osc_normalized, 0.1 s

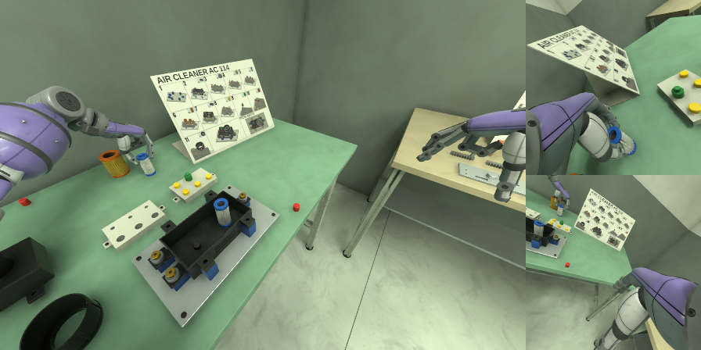R 438 -349 1052, -1 0 -100, 90 43 -1, 96, tips 15 -12 123, 23 106 124, 6 106 125, -10 41 66. L 670 383 917, 0 0 -100, -89 46 0, 25, tips 15 -25 125, 24 -65 126, 7 -65 126, -10 -40 63. Base. Head 0 41. Camera 186 0 1267, 75 0 -66, 0 -100 0

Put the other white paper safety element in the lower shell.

[0.000, 0.000, 0.000, 0.000, 0.000, 0.000, -1.00, 0.000, 0.000, 0.000, 0.000, 0.000, 0.000, 0.000, 0.000, 0.000, 0.000, 0.000, 0.000, -0.016, -0.016, 0.044, 0.000, 0.000, -0.035, 0.79, 0.000, 0.000, 0.000, 0.000, 0.000, 0.000, 0.000, 0.000, 0.000, 0.000, 0.000, 0.000, 0.000, 0.000, 0.000, 0.000, 0.000]
